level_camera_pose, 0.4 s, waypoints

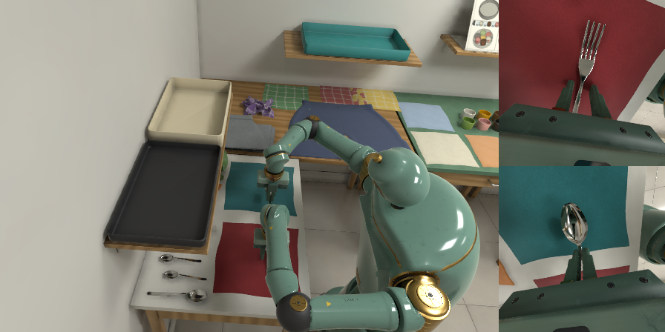R 131 966 876, 0 100 0, 100 0 -4, 5. L 119 1010 649, 0 100 0, 100 0 -4, 30. Base. Camera 1028, 4 68 73, 100 -5 0
R533741469500600500600500496005 L530753412500600500600500496030 B500500500

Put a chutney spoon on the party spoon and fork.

R533741469500600500600500496000 L527745411499600501600501503030
